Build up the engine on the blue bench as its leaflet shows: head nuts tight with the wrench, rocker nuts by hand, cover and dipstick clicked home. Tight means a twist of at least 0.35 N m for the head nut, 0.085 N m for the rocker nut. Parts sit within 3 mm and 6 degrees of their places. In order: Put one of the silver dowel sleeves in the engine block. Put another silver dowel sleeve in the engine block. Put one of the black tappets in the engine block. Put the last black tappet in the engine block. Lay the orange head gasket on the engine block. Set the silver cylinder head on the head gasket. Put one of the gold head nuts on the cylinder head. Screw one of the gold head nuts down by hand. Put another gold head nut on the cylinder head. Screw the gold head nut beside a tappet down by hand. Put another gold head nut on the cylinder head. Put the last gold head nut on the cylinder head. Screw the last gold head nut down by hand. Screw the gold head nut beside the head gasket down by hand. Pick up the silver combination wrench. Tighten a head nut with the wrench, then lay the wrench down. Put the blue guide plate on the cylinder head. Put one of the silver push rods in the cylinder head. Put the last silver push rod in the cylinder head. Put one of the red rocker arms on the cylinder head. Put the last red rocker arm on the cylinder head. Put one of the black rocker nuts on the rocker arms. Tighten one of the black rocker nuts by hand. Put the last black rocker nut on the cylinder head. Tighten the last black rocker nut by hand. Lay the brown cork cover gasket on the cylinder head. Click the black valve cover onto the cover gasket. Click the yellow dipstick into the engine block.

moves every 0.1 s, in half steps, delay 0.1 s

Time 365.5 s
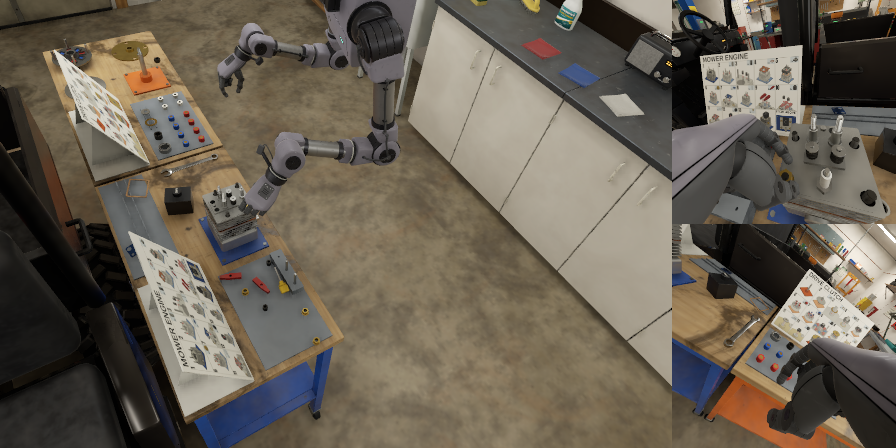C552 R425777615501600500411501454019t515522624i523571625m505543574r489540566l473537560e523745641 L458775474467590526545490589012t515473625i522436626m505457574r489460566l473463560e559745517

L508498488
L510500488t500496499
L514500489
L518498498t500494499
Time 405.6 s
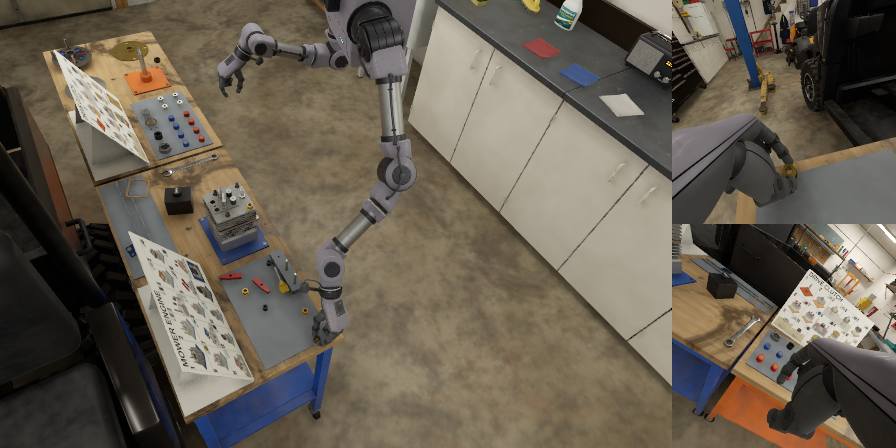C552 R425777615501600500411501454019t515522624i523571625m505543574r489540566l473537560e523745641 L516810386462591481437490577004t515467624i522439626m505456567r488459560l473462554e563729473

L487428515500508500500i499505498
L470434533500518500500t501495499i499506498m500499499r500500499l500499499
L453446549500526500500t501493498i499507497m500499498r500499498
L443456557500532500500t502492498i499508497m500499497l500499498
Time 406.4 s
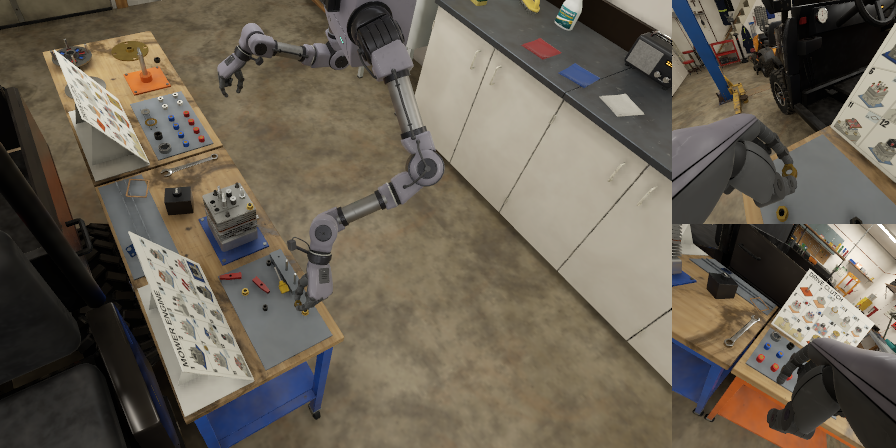C552 R425777615501600500411501454019t515522624i523571625m505543574r489540566l473537560e523745641 L500787403459591493464490593004t515466624i522440625m505455564r488458557l472460552e579717468

L444460555500532502500
L444460553502532502500t502491498i499509497
L446460553502532500500t502490497i499510496
L443458557500532500500t502492498i499508497
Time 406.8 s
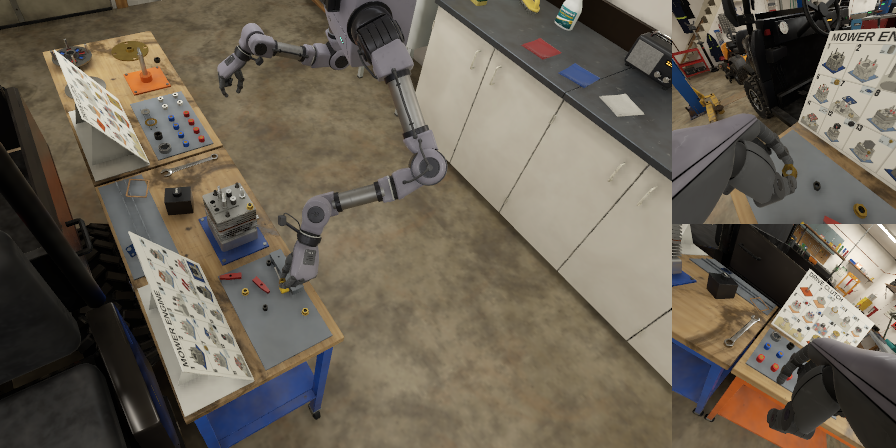C552 R425777615501600500411501454019t515522624i523571625m505543574r489540566l473537560e523745641 L488779415458591503486490598004t515467624i522440625m505455563r488457556l472460551e581715467

L445458557500532500500t502495499i500505499
L443458559500532500500t502496499i500503499m500500501r500501501l500500501
L442456555500532500500i500504499m500500502r500501502l500501502
L442458555502532502500t501496499r500501502
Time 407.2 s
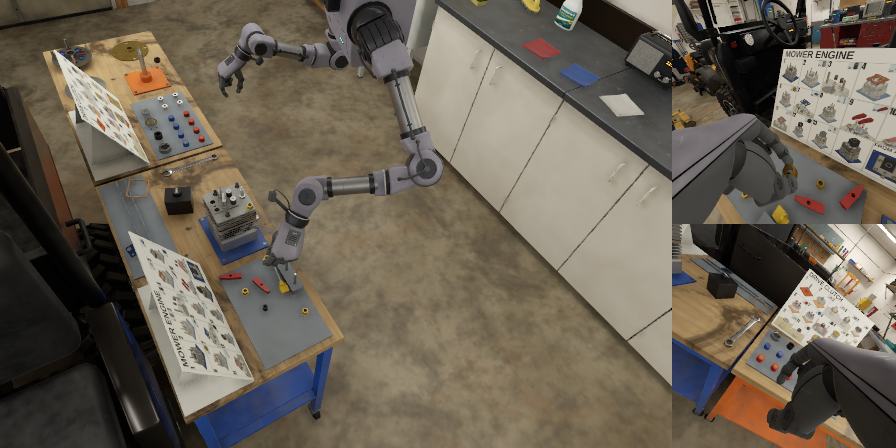C552 R425777615501600500411501454019t515522624i523571625m505543574r489540566l473537560e523745641 L477770427460591511508491599004t516467624i522439625m505455564r488457556l472460551e579716467

L443462557502530502500m500500502r500501502l500501502
L442476564500524500500
L443490569500516500500
L442498572502514500500
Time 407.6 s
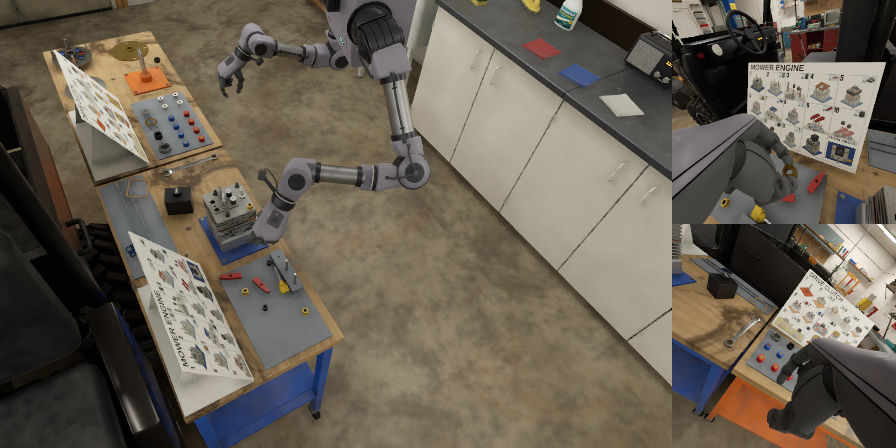C552 R425777614501600500411501454019t515522624i523571625m505543574r489540566l473537560e523745641 L465764440463591519527491596004t516467624i522439625m505455566r488458559l473461553e572724472

L441500570500512500500
L441502568500512500500
L443504569500510500500
L450510562500508500500
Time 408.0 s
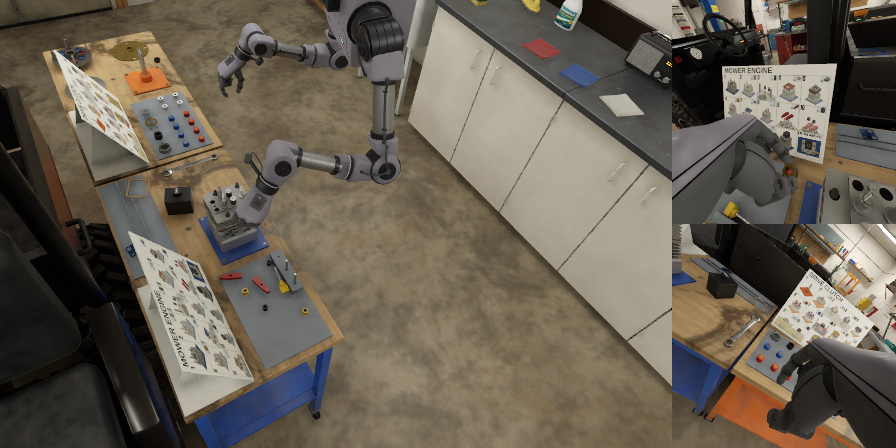C552 R425777615501600500411501454019t515522624i523571625m505543574r489540566l473537560e523745641 L453764455465591523535490593004t516467624i522439625m505455566r488458559l473461554e556740492

L460518553500506500500
L473524538
L485524524
L492516512
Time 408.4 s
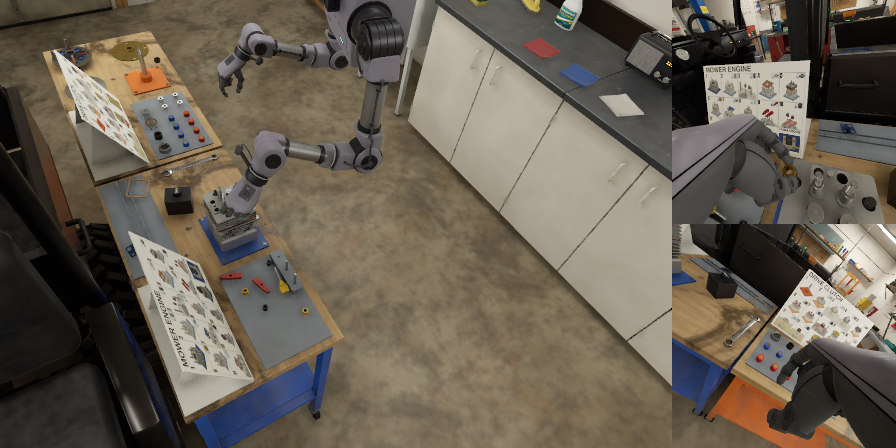C552 R425777615501600500411501454019t515522624i523571625m505543574r489540566l473537560e523745641 L446768464466591524538490592004t516467624i522439625m505455566r488458559l473461554e544746508

hold
hold
hold
L500500498504500499500
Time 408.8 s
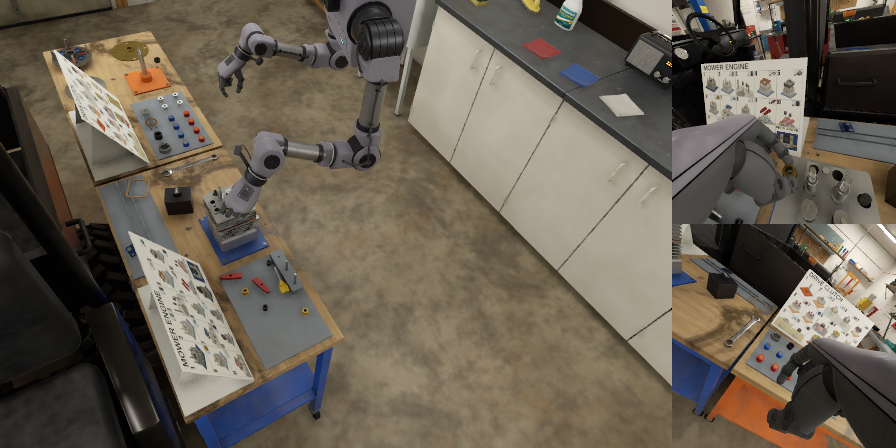C552 R425777615501600500411501454019t515522624i523571625m505543574r489540566l473537560e523745641 L445769465466591524538490592004t516467624i522439625m505455566r488458559l473461554e543746511

L499502496505500497500
L499504496
L500506498502500498500
L500508500
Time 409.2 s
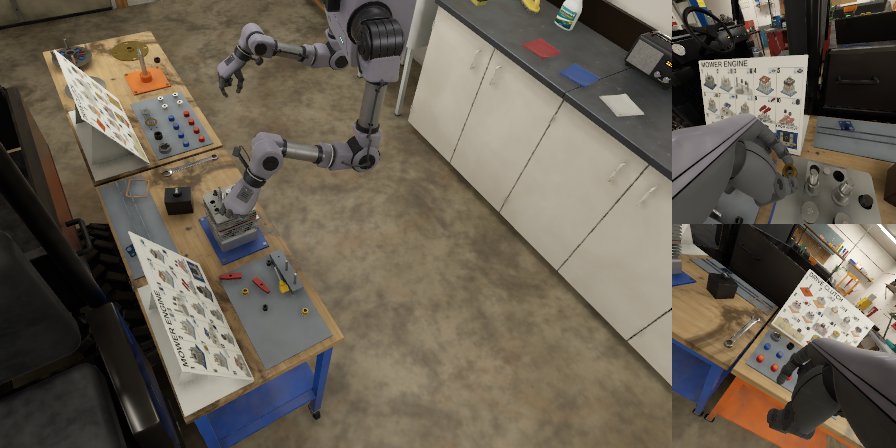C552 R425777615501600500411501454019t515522624i523571625m505543574r489540566l473537560e523745641 L445770465467591526538488592004t516467624i522439625m505455566r488458559l473461554e542746509

L500508500
L500508500
L500508500
L500506500
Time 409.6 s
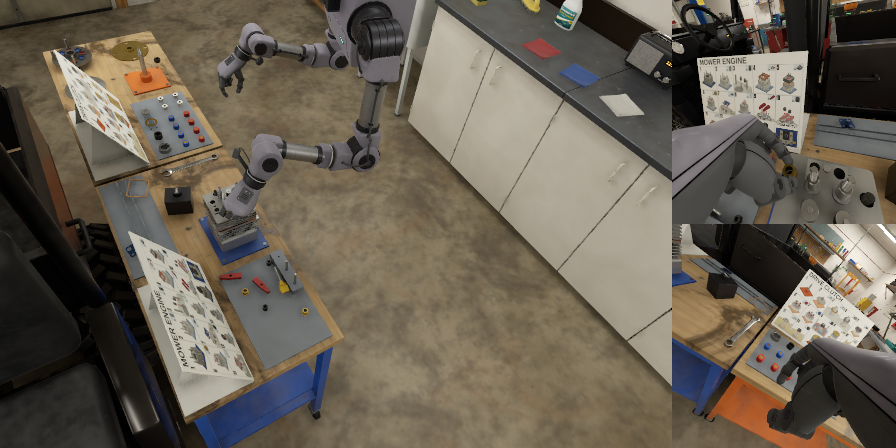C552 R425777615501600500411501454019t515522624i523571625m505543574r489540566l473537560e523745641 L445772465467591526538487592004t516467624i522439625m505455566r488458559l473461554e542746509

L500504500
L500506500
L500506500
L500506500
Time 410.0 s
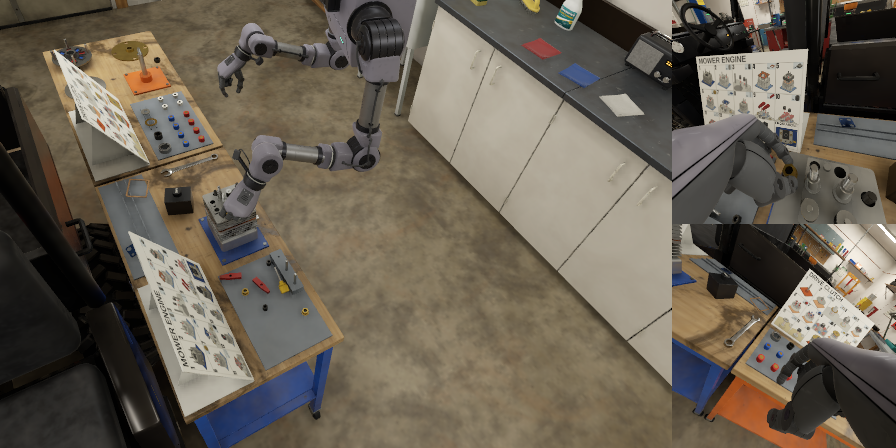C552 R425777615501600500411501454019t515522624i523571625m505543574r489540566l473537560e523745641 L445773465467591526538487592004t516467624i522439625m505455566r488458559l473461554e543746509

L500504500
hold
hold
L500500498500508500500
L500500498500518500500
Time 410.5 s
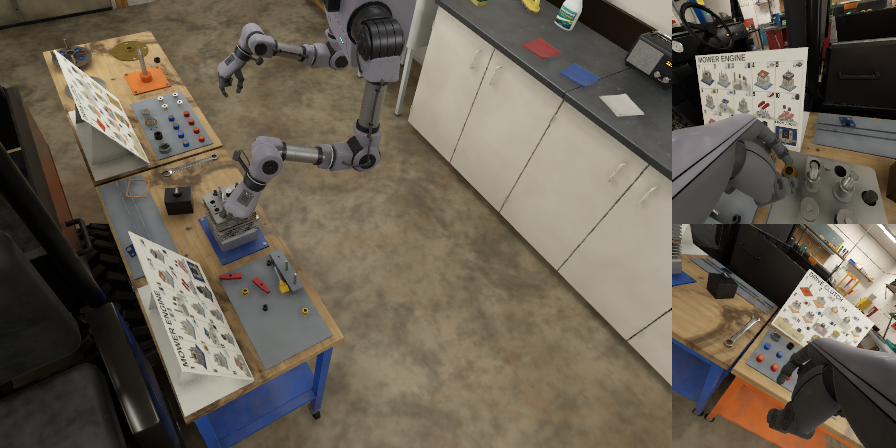C552 R425777615501600500411501454019t515522624i523571625m505543574r489540566l473537560e523745641 L445773465467591526538487592005t515467624i522440625m505455566r488458559l473461554e543746510

L499500496500528500500
L497500497500534500500
L497500497500538500500
L497500497500538500500t500494498i500505498
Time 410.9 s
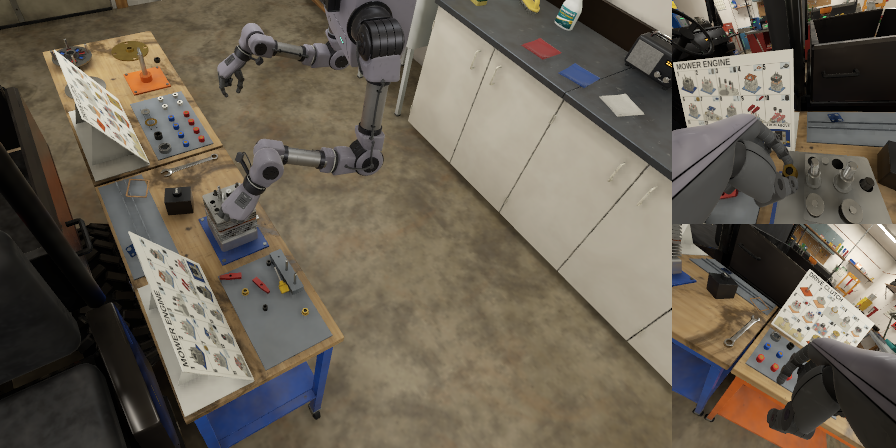C552 R425777615501600500411501454019t515522624i523571625m505543574r489540566l473537560e523745641 L445774465472591532554487583005t516468624i522440625m505455566r488458559l473461554e545745503

L497500497500536500500t499493498i499506498l500500499
L497500497500536500500t499491498i499507498m500500499r500499499l500499499
L497500497500538500500t500490497i499508497m500500498r500499498l500499498
L497500497500538500500t501489497i499509497m500500497
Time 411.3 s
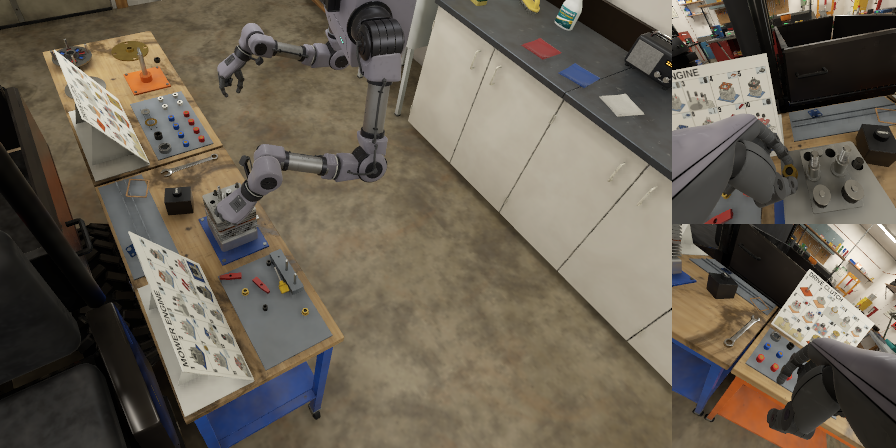C552 R425777615501600500411501454019t515522624i523571625m505543574r489540566l473537560e523745641 L444774465482591537573487567005t515468624i522440625m505455566r488458559l473461553e546742494

L498500498502538500500r500500498
L498500498502538500500
L497500497500538500500
L497500497500538500500
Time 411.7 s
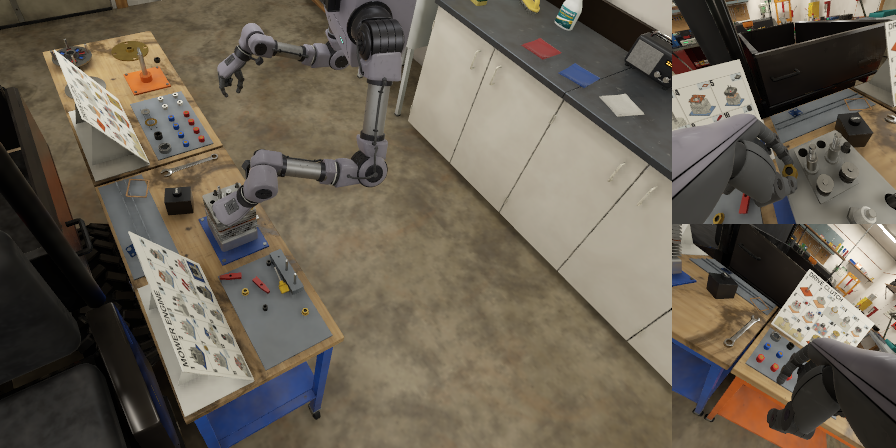C552 R425777615501600500411501454019t515522624i523571625m505543574r489540566l473537560e523745641 L444774465492591541589487545004t515467624i522440625m505455563r488458556l472460552e545739486

L498500498500538500500
L498500498500536500500
L498500498500530500500
L498500498500522500500
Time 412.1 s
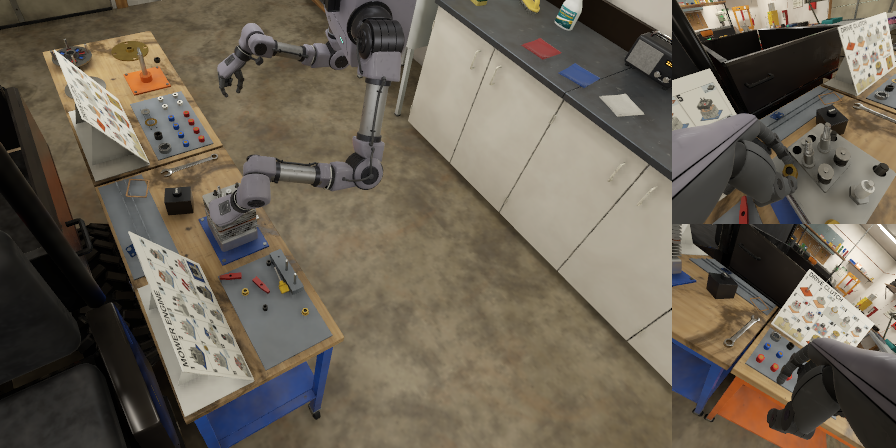C552 R425777615501600500411501454019t515522624i523571625m505543574r489540566l473537560e523745641 L444774464503591542597487520004t515467624i522440625m505455563r488458556l472460552e541736481

L500498498500514500500
L500496498
hold
L500494498
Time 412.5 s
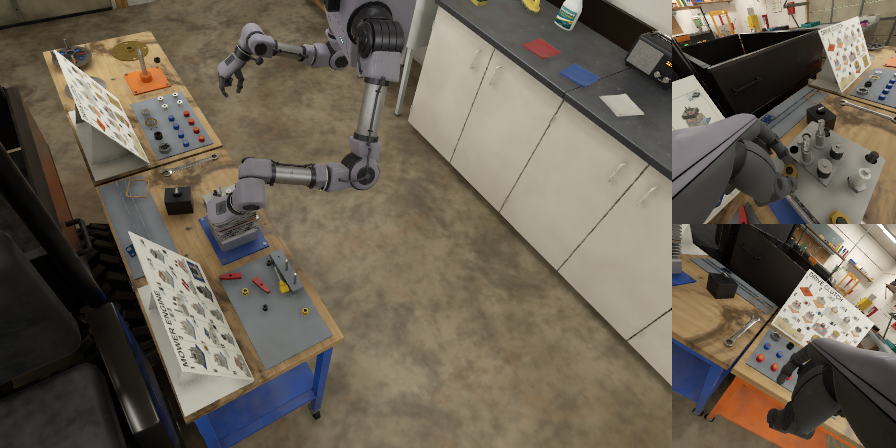C552 R425777615501600500411501454019t515522624i523571625m505543574r489540566l473537560e523745641 L444773464508591541599488509004t515467624i522440625m505455563r488458556l472460552e538735479

hold
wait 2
Lt501495498i500505498
Lt501500500i500500501
Lt500501500i500499500
